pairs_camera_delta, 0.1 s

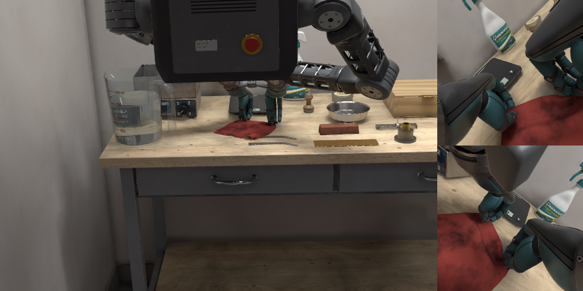R 182 -90 2138, 4 93 36, 0 -36 93, 0, tips 14 38 124, 21 49 125, 4 49 125, -13 47 122. L 96 -98 2211, 4 93 36, -42 34 -84, 8, tips 16 -39 121, 21 -61 123, 4 -64 124, -12 -63 122. Base. Camera 1622, -4 -93 -36

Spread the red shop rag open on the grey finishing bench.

R: position x=+0 y=+0 z=+0 thumb thumb_x=+2 thumb_y=+11 thumb_z=-4 index index_x=-1 index_y=-7 index_z=-2 middle middle_x=+0 middle_y=-1 middle_z=-1 ring ring_x=+0 ring_y=+0 ring_z=+0 | L: position x=-2 y=-9 z=-5 rotation rx=-0.3 ry=-0.1 rz=+0.1 grip=+3 thumb thumb_x=-1 thumb_y=+3 thumb_z=+1 index index_x=+0 index_y=+0 index_z=+1 middle middle_x=+0 middle_y=+0 middle_z=+0 ring ring_x=+0 ring_y=+2 ring_z=+0 | base forward=+0 left=+0 turn_left=+0.0
